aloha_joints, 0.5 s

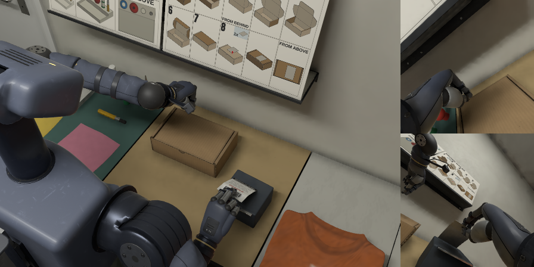R joints -19 46 -46 118 74 68 -60, 393 -214 139, 95 -4 -31, 31 0 95, 0, tips 15 41 124, 23 53 125, 6 52 125, -10 43 56, -22 42 51. L joints 77 26 -96 100 25 -70 90, 601 27 155, 22 -7 -97, -98 1 -22, 0, tips 7 -45 123, 18 -46 124, 6 -43 74, -10 -41 66, -21 -39 59. Torso joints 748. Base. Camera -189 -482 1135, 56 34 -76, 50 -87 -2
[1.339, 0.446, -1.678, 1.752, 0.442, -1.226, 1.578, 0.00, 0.007, -0.045, 0.123, 0.018, -0.046, 0.124, 0.006, -0.043, 0.074, -0.010, -0.041, 0.066, -0.021, -0.039, 0.059, -0.328, 0.802, -0.796, 2.061, 1.299, 1.180, -1.051, 0.00, 0.015, 0.041, 0.124, 0.023, 0.053, 0.125, 0.006, 0.052, 0.125, -0.010, 0.043, 0.056, -0.022, 0.042, 0.051, 0.748, 0.000, 0.000, 0.000]

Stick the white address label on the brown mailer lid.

[1.363, 0.437, -1.662, 1.682, 0.588, -1.145, 1.449, 0.00, 0.015, -0.042, 0.125, 0.017, -0.050, 0.125, 0.006, -0.043, 0.073, -0.010, -0.041, 0.066, -0.021, -0.039, 0.059, -0.220, 0.656, -0.820, 2.024, 1.327, 1.067, -1.152, 0.00, 0.016, 0.049, 0.122, 0.023, 0.049, 0.124, 0.006, 0.048, 0.123, -0.010, 0.043, 0.055, -0.022, 0.042, 0.051, 0.748, 0.000, 0.000, 0.000]
